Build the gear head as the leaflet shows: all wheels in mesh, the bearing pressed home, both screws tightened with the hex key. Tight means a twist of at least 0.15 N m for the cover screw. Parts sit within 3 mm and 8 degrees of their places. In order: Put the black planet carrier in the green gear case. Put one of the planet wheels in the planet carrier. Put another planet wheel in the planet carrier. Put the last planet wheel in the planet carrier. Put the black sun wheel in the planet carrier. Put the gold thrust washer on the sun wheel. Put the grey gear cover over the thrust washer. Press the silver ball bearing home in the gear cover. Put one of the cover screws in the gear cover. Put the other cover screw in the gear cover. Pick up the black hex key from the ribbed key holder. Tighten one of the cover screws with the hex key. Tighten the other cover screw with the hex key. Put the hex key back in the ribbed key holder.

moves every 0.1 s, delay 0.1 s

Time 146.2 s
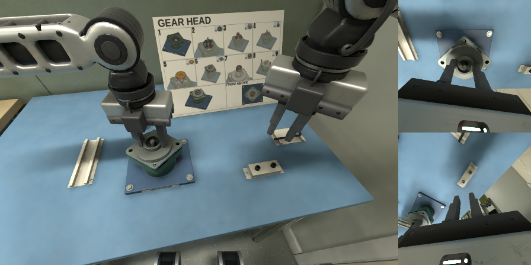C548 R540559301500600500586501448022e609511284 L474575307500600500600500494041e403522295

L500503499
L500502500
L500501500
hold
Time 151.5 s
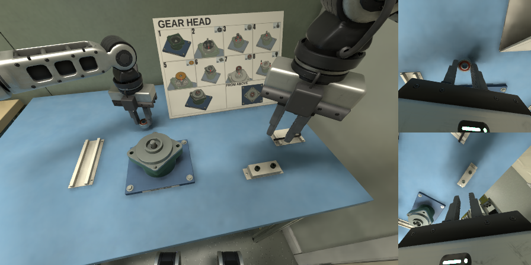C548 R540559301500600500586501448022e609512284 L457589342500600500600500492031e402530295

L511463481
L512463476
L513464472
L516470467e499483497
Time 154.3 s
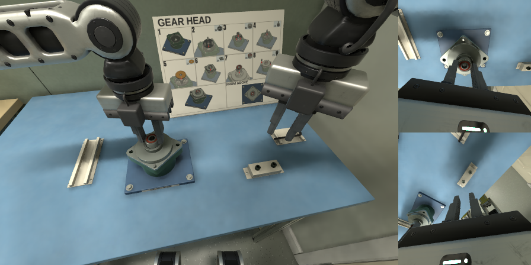C548 R540559301500600500586501448022e609511284 L474571307500600500600500492031e403521295

L500500500
hold
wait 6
L501500499
L500501499
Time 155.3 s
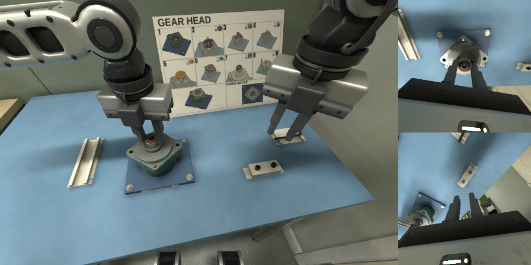C548 R540559301500600500586501448022e609511284 L474571307500600500600500492031e403521295

L498500499
L498500499
L500501499
L501501500
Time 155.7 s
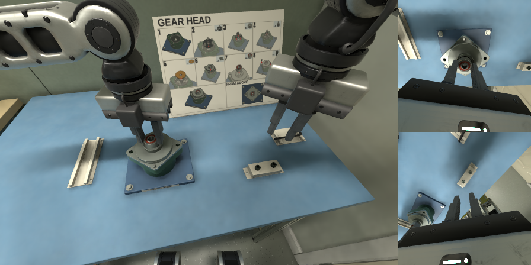C548 R540559301500600500586501448022e609511284 L474571307500600500600500492031e403521295

L502501500
L502501501
L501502502
hold
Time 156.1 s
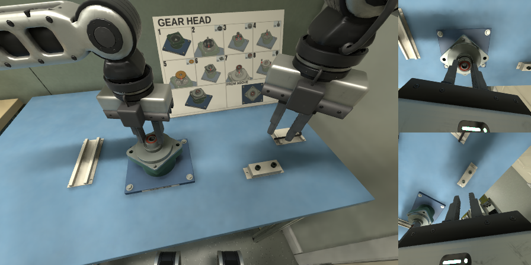C548 R540559301500600500586501448022e609511284 L475571307500600500600500492031e404521295

L499502501
hold
L498502499
hold
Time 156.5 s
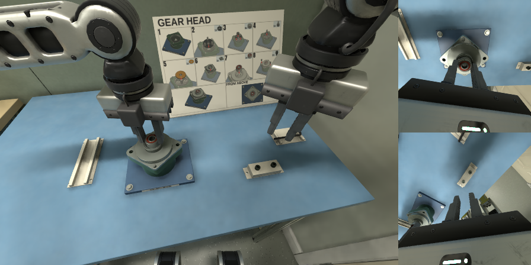C548 R540559301499600500586501448022e609511284 L474571307501600500600499492031e403521295

L499503500
hold
L500504500
L499505500
L500500500500500500500
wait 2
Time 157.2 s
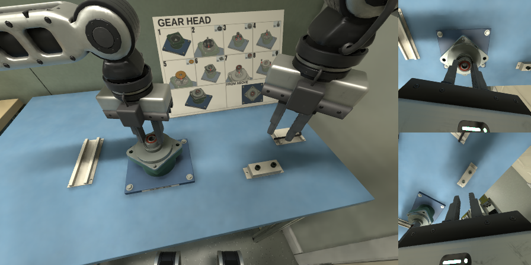C548 R540559301500600500586501448022e609511283 L474571307501600500600499492031e403521295

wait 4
L499501500
L499502500500500501500
L498502500
L497502500
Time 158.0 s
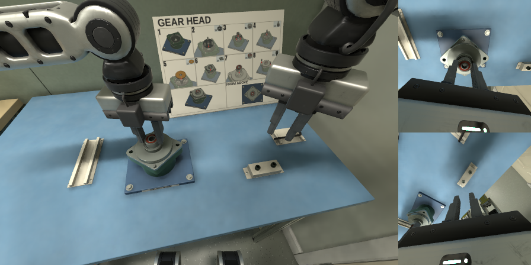C548 R540559301499600500586501448022e609511284 L474571307500600500600500492031e403521295

hold
L499501499
L500500498
L501500499
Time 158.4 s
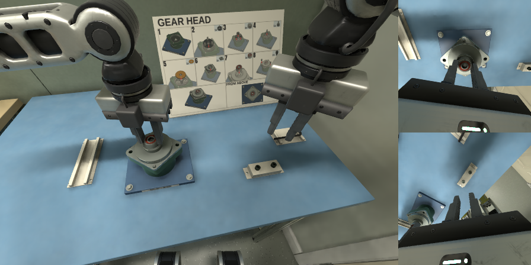C548 R540559301500600500586501448022e609511283 L474571307500600501600500492031e403521294

L501501500
L501501501
L500501501
L498500501
